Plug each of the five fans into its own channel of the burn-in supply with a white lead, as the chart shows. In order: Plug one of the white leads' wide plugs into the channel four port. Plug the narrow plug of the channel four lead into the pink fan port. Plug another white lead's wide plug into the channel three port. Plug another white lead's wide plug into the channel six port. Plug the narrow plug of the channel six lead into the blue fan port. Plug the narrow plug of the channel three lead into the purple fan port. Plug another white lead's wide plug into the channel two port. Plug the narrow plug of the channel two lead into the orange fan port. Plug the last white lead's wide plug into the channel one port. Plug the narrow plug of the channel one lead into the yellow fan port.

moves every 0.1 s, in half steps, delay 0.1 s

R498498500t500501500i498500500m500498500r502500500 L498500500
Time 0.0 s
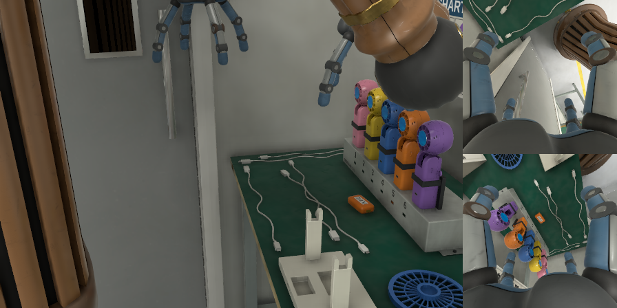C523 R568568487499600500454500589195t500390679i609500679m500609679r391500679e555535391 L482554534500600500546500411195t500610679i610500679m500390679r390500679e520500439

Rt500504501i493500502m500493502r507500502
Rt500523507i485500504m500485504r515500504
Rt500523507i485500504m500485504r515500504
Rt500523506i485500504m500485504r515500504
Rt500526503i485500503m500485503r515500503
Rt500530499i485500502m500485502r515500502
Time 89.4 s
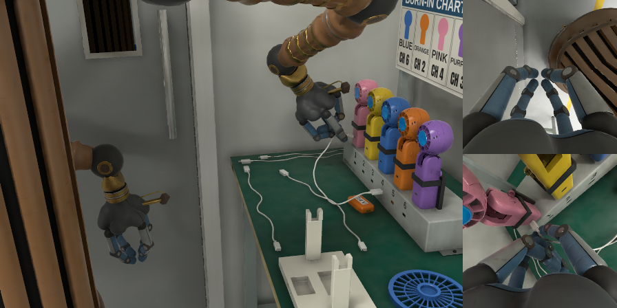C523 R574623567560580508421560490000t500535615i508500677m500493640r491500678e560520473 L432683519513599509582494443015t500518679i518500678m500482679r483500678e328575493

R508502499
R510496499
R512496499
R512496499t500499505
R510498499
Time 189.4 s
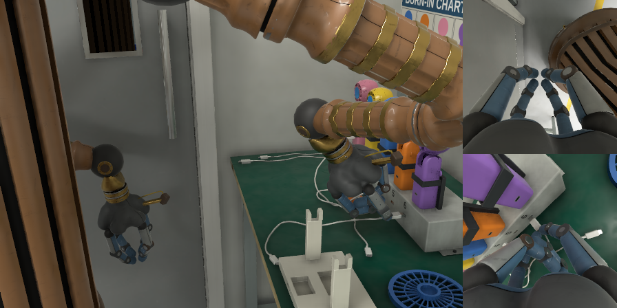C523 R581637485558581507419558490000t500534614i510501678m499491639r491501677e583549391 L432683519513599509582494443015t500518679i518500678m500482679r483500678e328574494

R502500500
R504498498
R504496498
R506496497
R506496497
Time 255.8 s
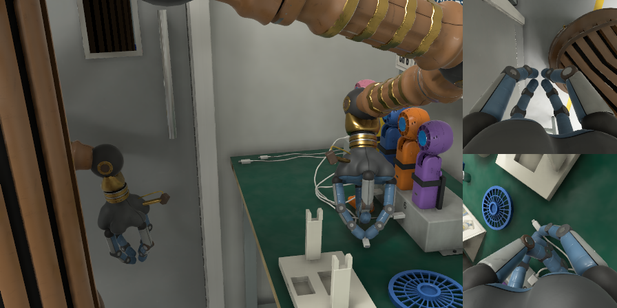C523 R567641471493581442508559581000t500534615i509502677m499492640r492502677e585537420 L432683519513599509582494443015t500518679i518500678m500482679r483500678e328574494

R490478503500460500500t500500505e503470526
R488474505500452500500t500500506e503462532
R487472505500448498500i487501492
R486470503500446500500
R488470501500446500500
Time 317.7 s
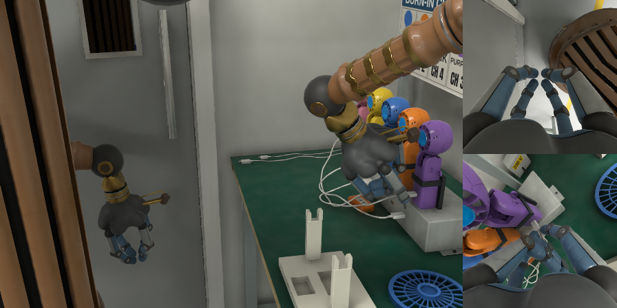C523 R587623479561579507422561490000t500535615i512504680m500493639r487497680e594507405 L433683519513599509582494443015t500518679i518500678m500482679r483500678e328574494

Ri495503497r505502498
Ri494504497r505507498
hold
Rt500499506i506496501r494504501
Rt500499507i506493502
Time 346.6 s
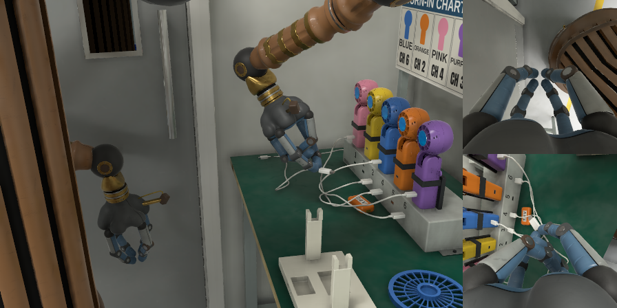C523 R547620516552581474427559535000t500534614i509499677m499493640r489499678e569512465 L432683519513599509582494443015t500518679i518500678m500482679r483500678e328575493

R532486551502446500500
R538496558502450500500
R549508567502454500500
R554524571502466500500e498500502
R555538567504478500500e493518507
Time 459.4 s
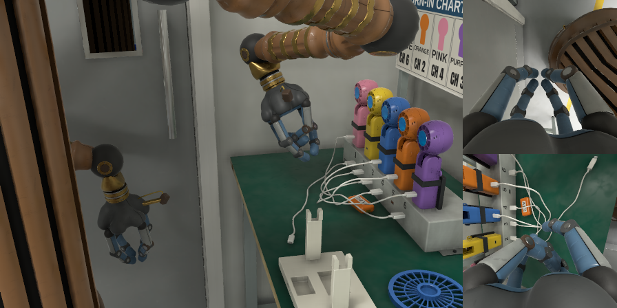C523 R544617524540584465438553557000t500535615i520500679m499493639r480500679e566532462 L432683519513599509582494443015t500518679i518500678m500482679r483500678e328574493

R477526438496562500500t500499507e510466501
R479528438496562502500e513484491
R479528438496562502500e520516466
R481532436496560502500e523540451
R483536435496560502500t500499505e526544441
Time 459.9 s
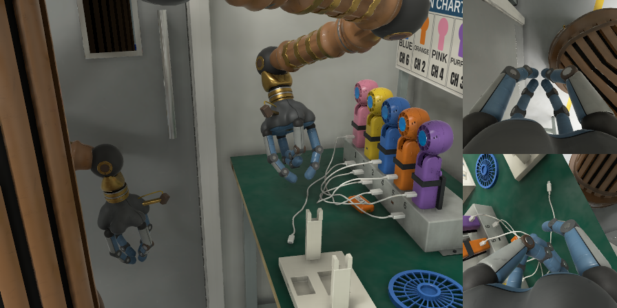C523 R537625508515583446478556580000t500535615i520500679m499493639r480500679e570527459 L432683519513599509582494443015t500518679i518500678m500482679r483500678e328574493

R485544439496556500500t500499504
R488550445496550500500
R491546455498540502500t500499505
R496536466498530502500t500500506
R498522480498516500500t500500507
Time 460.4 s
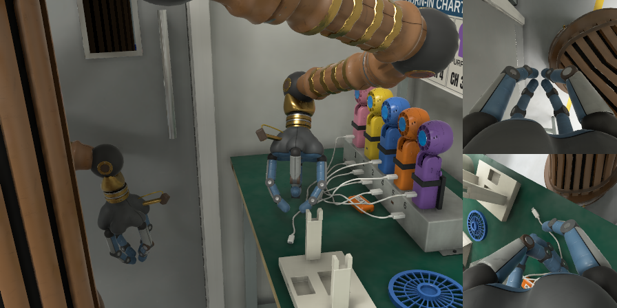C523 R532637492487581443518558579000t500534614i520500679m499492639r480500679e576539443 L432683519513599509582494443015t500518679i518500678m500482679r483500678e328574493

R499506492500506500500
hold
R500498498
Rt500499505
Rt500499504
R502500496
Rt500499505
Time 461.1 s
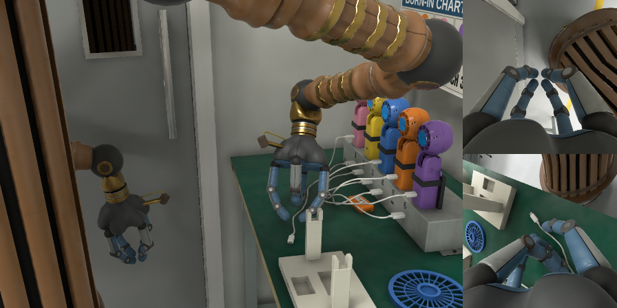C523 R532640490482581444524559577000t500535615i520500679m499493639r480500679e576542439 L432683519513599509582494443015t500518679i518500678m500482679r483500678e328574493

Rt500499506
Rt500500507
hold
hold
Ri494500500r506500500
Rt500499505
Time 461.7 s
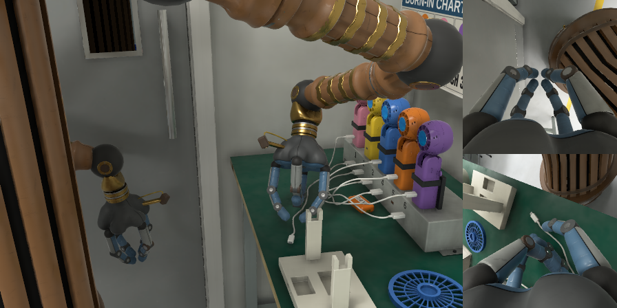C523 R532640490482581444524559577000t500535615i520500679m499493639r480500679e576542439 L432683519513599509582494443015t500518679i518500678m500482679r483500678e328574493

Ri494500499
Ri496500500r504500500
Ri498500500
Rt500499506
Rt500499507
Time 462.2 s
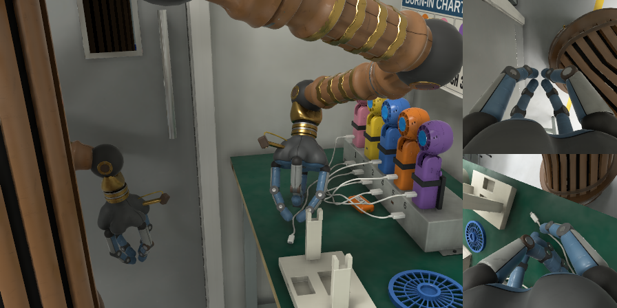C523 R532640490482581444524559577000t500535615i513500679m499493639r487500679e576542439 L432683519513599509582494443015t500518679i518500678m500482679r483500678e328574493

hold
hold
R499510488
R496520480500498500500t500499505
R496522478t500499504
R496518482e501504494
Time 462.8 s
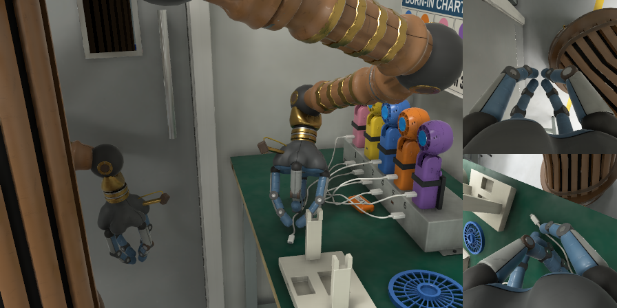C523 R532643488483581444523559578000t500535615i513500679m499493639r487500679e576543438 L432683519513599509582494443015t500518679i518500678m500482679r483500678e328574493

R496514484t500499505
R497512486t500500506
R495506487t500500507
R494504485i500501500
R497508488i502502500
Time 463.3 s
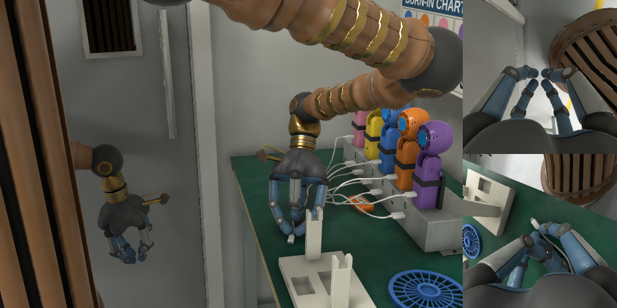C523 R531646484483581444523559578000t500535615i511499678m499492639r489499678e577545436 L432683519513599509582494443015t500518679i518500678m500482679r483500678e328574493

R499512492i503503501r498502502
Rt500499505i505504502r496503503
Ri506506503r494505503
Ri505507503r492508504
hold
Rt500499506i487501492r511502493
Ri487501492r513502492
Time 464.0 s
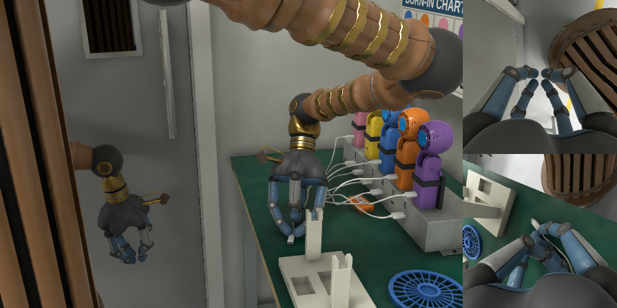C523 R531646484483581444523559577000t500535615i511499678m499493639r490499678e577545436 L432683519513599509582494443015t500518679i518500678m500482679r483500678e328575493

Rt500500507
Ri491502495r510503494
Rr510504494
Rt500499505i492503495
hold
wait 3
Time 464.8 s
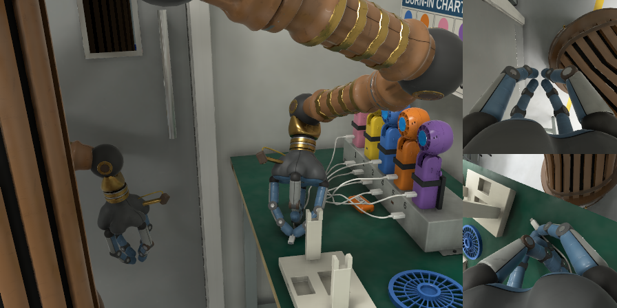C523 R531646484483581444523559577000t500535615i509498676m499493639r492498677e577545436 L432683519513599509582494443015t500518679i518500678m500482679r483500678e328575493

R500490500502498500500
R501472508502494500500
R504460520500488500500t500499508i491500495r510501494
R507464523500482500500i490499494r511499493
R504480516500488500500t500499505i489499493r511500493
R500492504t500499504
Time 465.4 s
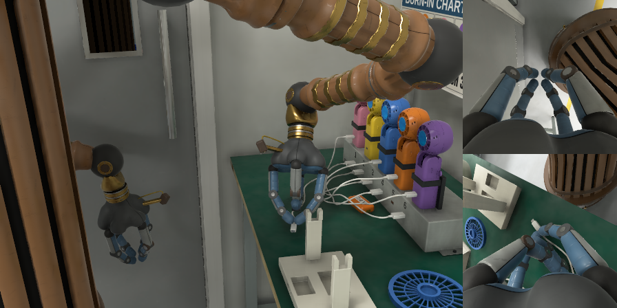C523 R532640487488581443516558580000t500535615i509501676m499493639r492500677e577541439 L432683519513599509582494443015t500518679i518500678m500482679r483500678e328575493

Ri488500492
Rt500499505r512501492
R500498500500496500500e497492510
R503488510500480500500e493480529
R504476522500462500500e487472546
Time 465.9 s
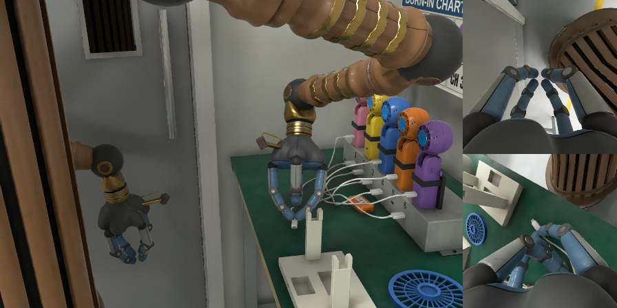C523 R532639488489581442514559580000t500534614i509501676m499492639r492501677e576540441 L432682519513599509582494443015t500518679i518500678m500482679r483500678e328574493

R505468528500450500500e484466554
R507464529500446498500e482460556
R509464529500444498500e481458552
R511464529500442500500e483458546
R511466529500442500500e486460538
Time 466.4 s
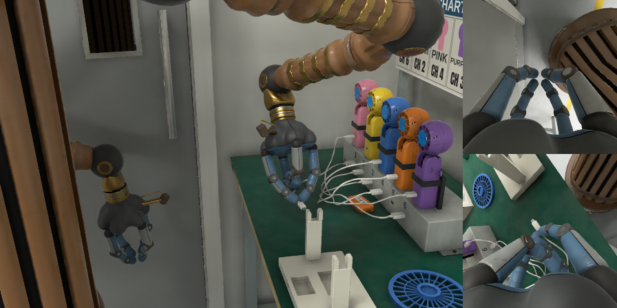C523 R535630496516581444477559578000t500534615i509501676m499492639r492501677e572530454 L432683519513599509582494443015t500518679i518500678m500482679r483500678e328574493

R511466531500442500500e488454536
R516468535500442500500
R518470540502444500500
R523472548502444498500
R528474551500442498500e492454519
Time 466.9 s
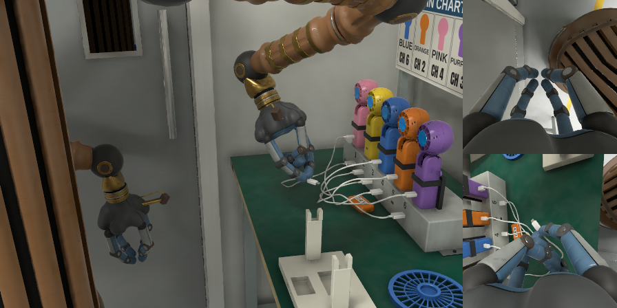C523 R540622507543581461439558554000t500534614i509501676m499492639r492501677e570518463 L432683519513599509582494443015t500518679i518500678m500482679r483500678e328575493

R528476553500442500500e496448515
R530476555502444500500e501450506
R530478557502444500500e504456500
R532480559502448500500e506460495
R532490559502458500500
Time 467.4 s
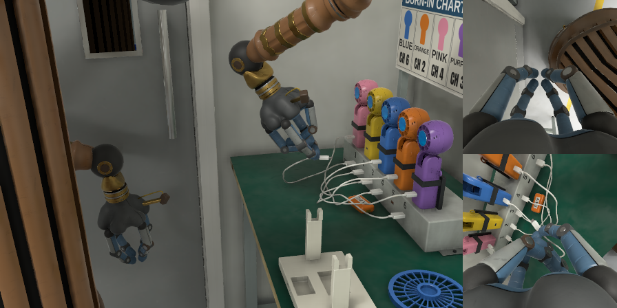C523 R549615524558581489420559514000t500534615i509501676m499492639r492501677e569505466 L432683519513599509582494443015t500518679i518500678m500482679r483500678e328574493

R535500561502468500500
R536514556502478502500
R539522548502484502500
R539526530e498512502
R536524514502496500500
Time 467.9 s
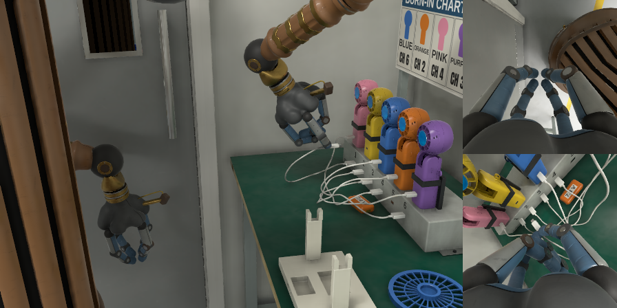C523 R559617541558581505419558490000t500534614i509501676m499492639r492501677e569503466 L432683519513599509582494443015t500518679i518500678m500482679r483500678e329574493

R521514506
hold
hold
R500498496
R504498498
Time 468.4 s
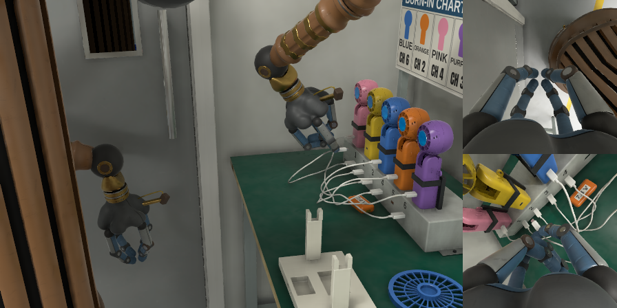C523 R564621544558581507420558489000t500534614i509501676m499492639r492501677e569505466 L432683519513599509582494443015t500518679i518500678m500482679r483500678e328575493

R522500500
R540502502
R542502502
R534500500
R524498499502500500500
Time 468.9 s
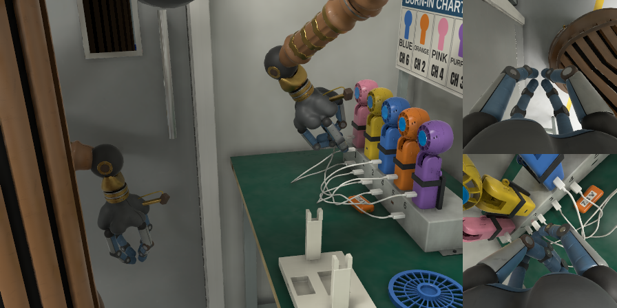C523 R571621544558581507419558489000t500534614i509501676m499492639r492501677e570505464 L432683519513599509582494443015t500518679i518500678m500482679r483500678e328575493

R516498498
R508500499
hold
hold
R500498496
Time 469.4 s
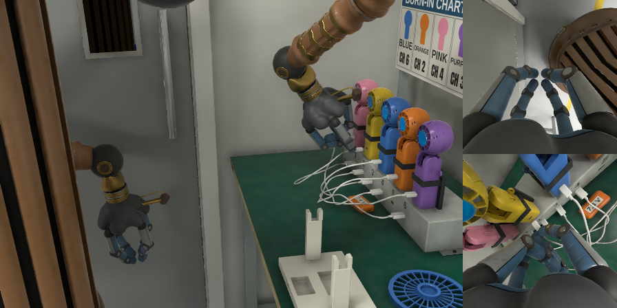C523 R575621545558581507419558490000t500534614i509501676m499492639r492501677e572505462 L432683519513599509582494443015t500518679i518500678m500482679r483500678e328575493

hold
hold
R502496498
R504494500
R506496499
R504498498
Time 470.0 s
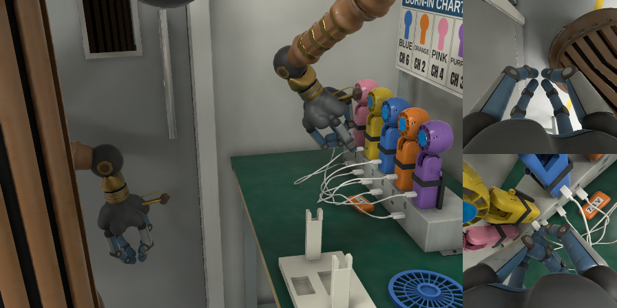C523 R576621545558581507420558490000t500534615i509501676m499492639r492501677e572505462 L432683519513599509582494443015t500518679i518500678m500482679r483500678e328575493

R504498496
hold
R502498498
R504500498
hold
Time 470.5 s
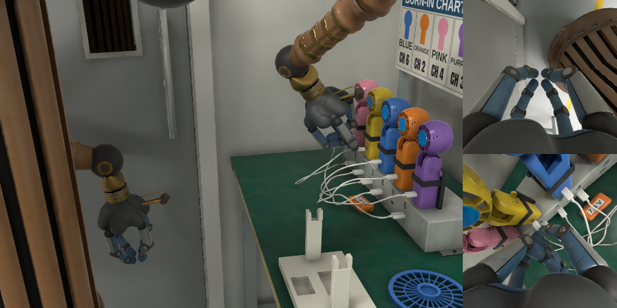C523 R577621545558581507419558490000t500535614i509501676m499492639r492501677e572505462 L432683519513599509582494443015t500518679i518500678m500482679r483500678e328575493

R504498498
hold
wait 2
R502498498
R502498500
R502496500e496496504
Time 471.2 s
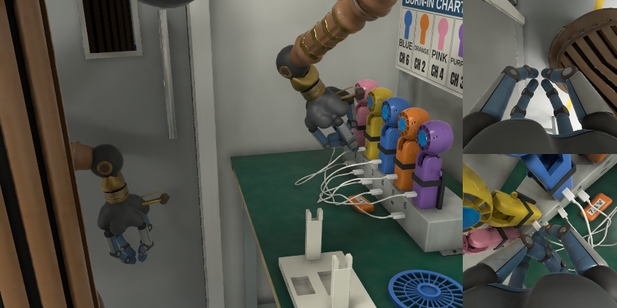C523 R577621545558581507419558490000t500534614i509503676m499492639r492502677e572505461 L432683519513599509582494443015t500518679i518500678m500482679r483500678e328575493

Re496496504
R504498498
R504500498
R506498497
R506498497
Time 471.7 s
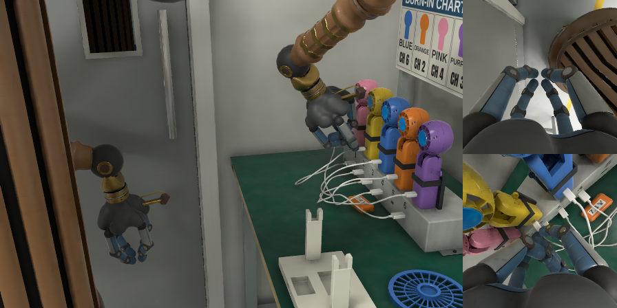C523 R577621545558581507419558490000t500534614i508503676m499492639r491502677e572505462 L432683519513599509582494443015t500518679i518500678m500482679r483500678e329574493

R506498497
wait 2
R502500498
R498498496
R496498496
R494498497
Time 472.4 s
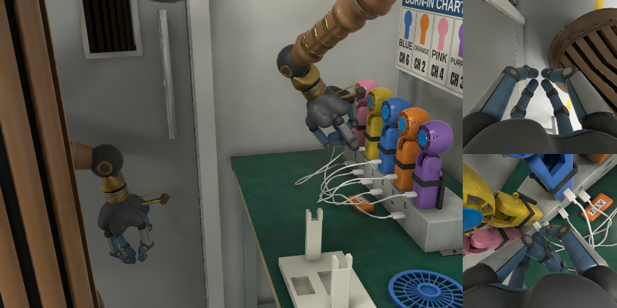C523 R577621545558581507419558490000t500534614i508503676m499492639r491502677e572505462 L432683519513599509582494443015t500518679i518500678m500482679r483500678e329574493

hold
hold
hold
hold
hold
R496498498
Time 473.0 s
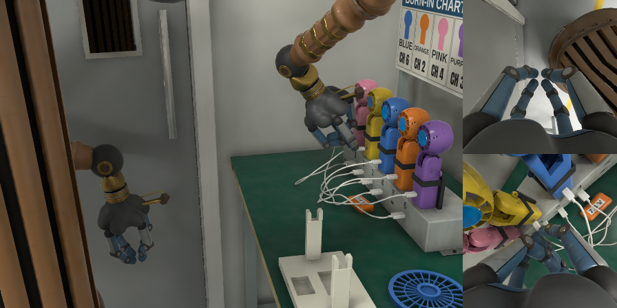C523 R577621545558581507419558490000t500534614i508501676m499492639r491501677e572505462 L432683519513599509582494443015t500518679i518500678m500482679r483500678e329574493

hold
hold
hold
R502498498
R504500498
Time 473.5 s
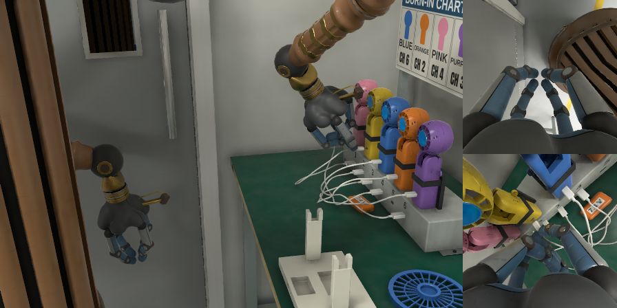C523 R576621545558581507420558490000t500534614i508501676m499492639r491501677e572505462 L432683519513599509582494443015t500518679i518500678m500482679r483500678e329574493

R504500498
hold
R504498498
hold
R504500498
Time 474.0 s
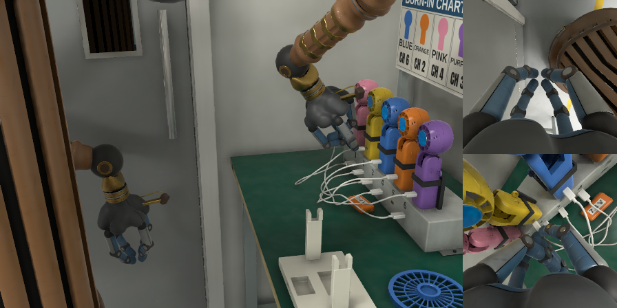C523 R577621546558581507419558490000t500535614i508502676m499492639r491502677e572505462 L432683519513599509582494443015t500518679i518500678m500482679r483500678e329574493

R504500498
R504498498
R506498497
hold
hold
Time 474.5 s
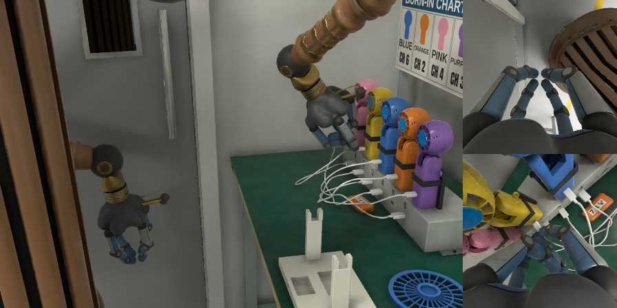C523 R577621546558581507419558490000t500534614i508503676m499492639r491503677e572505462 L432683519513599509582494443015t500518679i518500678m500482679r483500678e329574493

hold
R500500496502500500500
R495500494504500500500
R495500494506500501500
R493500495508500501500
hold
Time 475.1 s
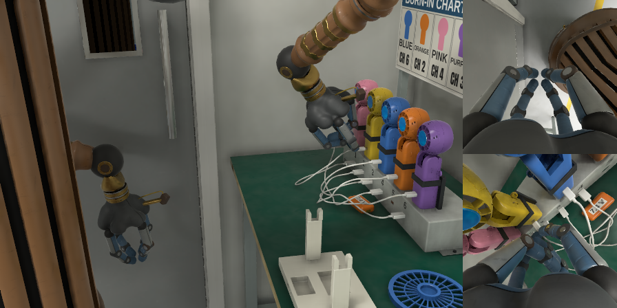C523 R577621545558581509419558491000t500534614i508501676m499492639r491502677e573505460 L432683519513599509582494443015t500518679i518500678m500482679r483500678e329574493

R498500496
R502500498
R504498498
R504498498
R504498498
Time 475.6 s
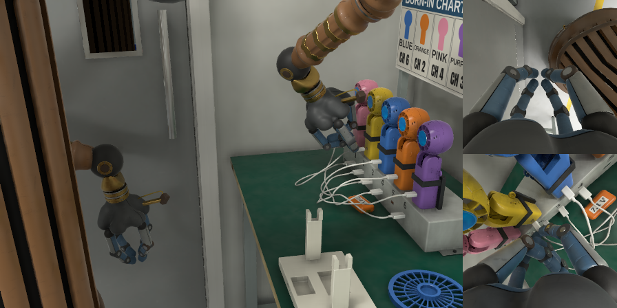C523 R577621545557581511419558492000t500534614i508502676m499492639r491502677e573505460 L432683519513599509582494443015t500518679i518500678m500482679r483500678e329574493

R504498498
R506496499
hold
R504498498
hold
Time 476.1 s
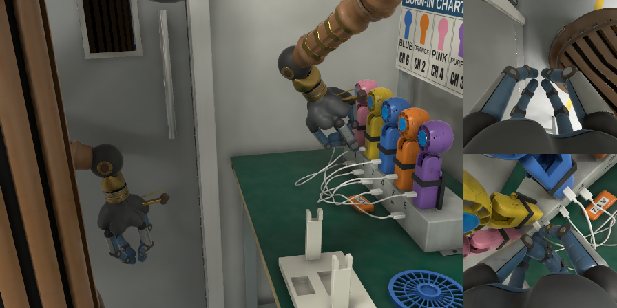C523 R577621545557581511419558492000t500534614i508503676m499492639r491503677e574505459 L432683519513599509582494443015t500518679i518500678m500482679r483500678e329574493

hold
R498498496
R494498497e495498509
R492500499496500498500e488496517
R490498499490500499500
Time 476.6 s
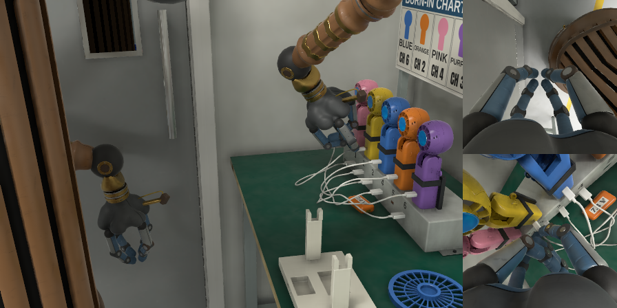C523 R577621545557581511419558493000t500534614i508501676m499492639r491501677e573505460 L432683519513599509582494443015t500518679i518500678m500482679r483500678e328574493

R492496499
hold
hold
hold
R502498498
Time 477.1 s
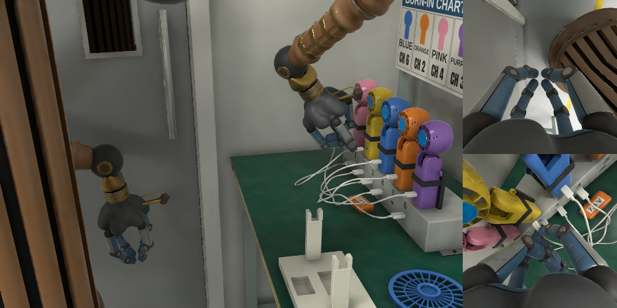C523 R576621545558581507419558490000t500534614i508501676m499492639r491501677e571504462 L432683519513599509582494443015t500518679i518500678m500482679r483500678e328574493

R504496500
R506496497
R506498497
hold
R502498498
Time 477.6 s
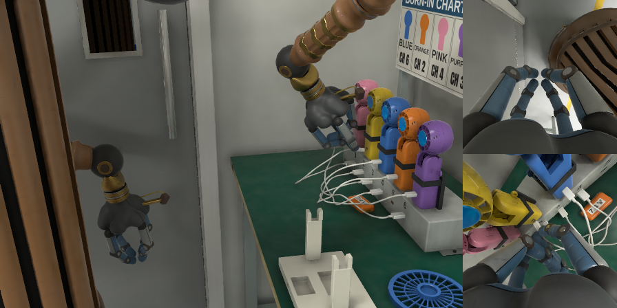C523 R577621545558581507419558490000t500534614i508501676m499492639r491501677e572504462 L432683519513599509582494443015t500518679i518500678m500482679r483500678e328574493

R504498498
R504498498
R506498497
R508496497
R508496499
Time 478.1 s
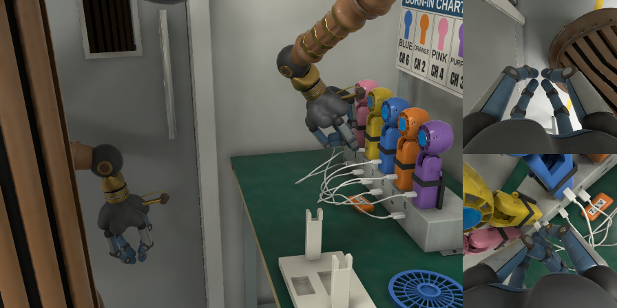C523 R577621545558581507419558490000t500534614i508502676m499492639r491503677e572504462 L432683519513599509582494443015t500518679i518500678m500482679r483500678e328574493

R508496499
Rt500500506
R506498497500500498500t500500507
R506500497
hold
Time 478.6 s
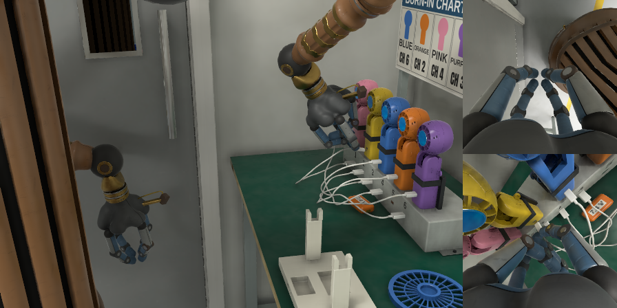C523 R578620546558581507419558490000t500535614i509504676m499492639r491504677e572504462 L432683519513599509582494443015t500518679i518500678m500482679r483500678e328574493

hold
R500500496t500499505
R493500495
R489500495501502492500
R487500495502500484500
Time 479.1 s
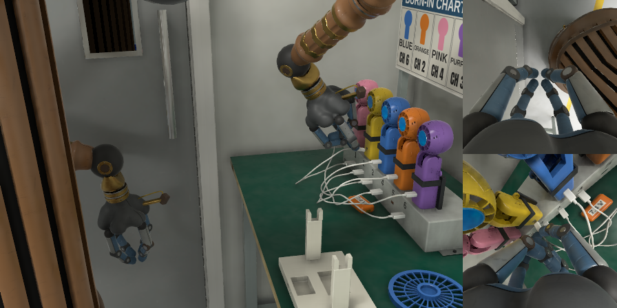C523 R577621545558581507420558490000t500535615i509502676m499493639r491502677e572504462 L432683519513599509582494443015t500518679i518500678m500482679r483500678e329574493

R486502498502500480500
R490504497502500480500
R494502497502500486500
hold
hold
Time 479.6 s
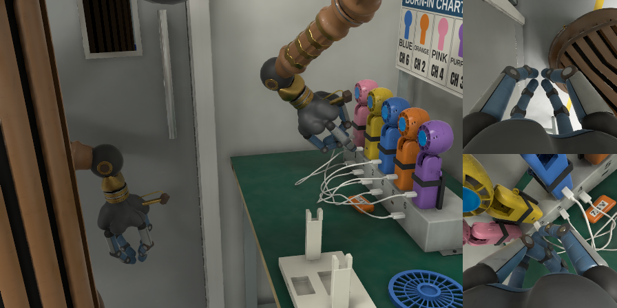C523 R575621545570571508429570491000t500535614i509501676m499492639r491501677e567507468 L432683519513599509582494443015t500518679i518500678m500482679r483500678e328574493

hold
hold
R500498500
R504498500
R506498497
